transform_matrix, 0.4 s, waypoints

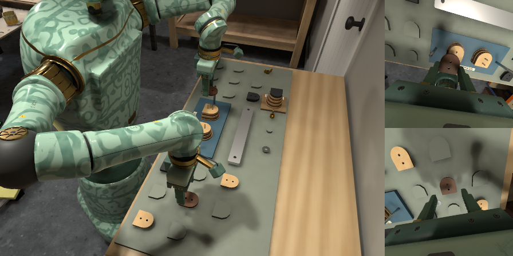R 468 -291 68, 0 0 -100, 0 -100 0, 59. L 426 66 125, -1 1 -100, 0 -100 -1, 44. Base. Camera 613 -673 686, -22 68 -70, 95 31 0
right matrix: 1.000 0.002 0.001 0.468 0.002 -1.000 -0.001 -0.291 0.001 0.001 -1.000 0.068; gripper: 0.059
left matrix: 1.000 -0.003 -0.009 0.426 -0.003 -1.000 0.005 0.066 -0.009 -0.005 -1.000 0.125; gripper: 0.044
base: 0.000 0.000 0.000

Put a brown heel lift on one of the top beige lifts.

right matrix: 1.000 0.000 -0.001 0.468 0.000 -1.000 0.000 -0.290 -0.001 0.000 -1.000 0.069
left matrix: 1.000 0.002 0.008 0.432 0.002 -1.000 0.000 0.048 0.008 0.000 -1.000 0.097; gripper: 0.034
